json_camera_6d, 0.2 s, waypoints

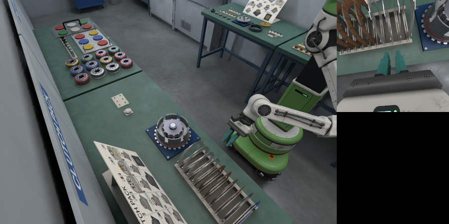R 277 141 839, -49 78 38, -57 -62 54, 18. Base. Camera 1721, 1 -66 -75
{"arm": {"position": [0.277, 0.141, 0.839], "rotation": [-0.657, -0.047, -0.752, -0.572, -0.618, 0.538], "gripper": 0.018}, "base": [0.000, 0.000, 0.000]}

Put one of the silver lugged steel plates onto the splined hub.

{"arm": {"position": [0.233, 0.131, 0.846], "rotation": [-0.566, -0.176, -0.805, -0.573, -0.619, 0.538], "gripper": 0.018}, "base": [0.000, 0.000, 0.000]}
